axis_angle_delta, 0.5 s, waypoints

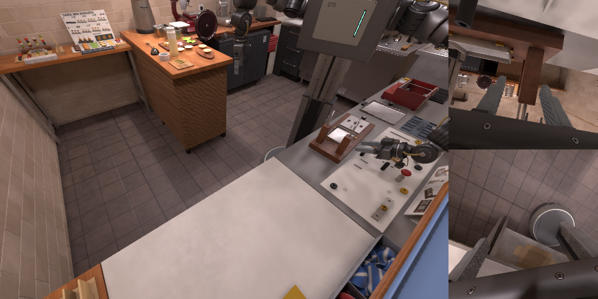R 432 -350 1186, 0 0 -100, -91 -42 0, 110. L 384 328 978, -19 -86 -48, 97 -22 1, 53. Base. Camera 1270 210 1580, -56 -43 -71, -62 79 0

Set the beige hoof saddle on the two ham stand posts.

right position: -0.1 -0.1 0.0; rotation: 0.42 -0.91 0.03 0.1
left position: -9.7 7.2 -0.4; rotation: 0.94 -0.28 -0.21 34.0
base: 0.0 0.0 0.0
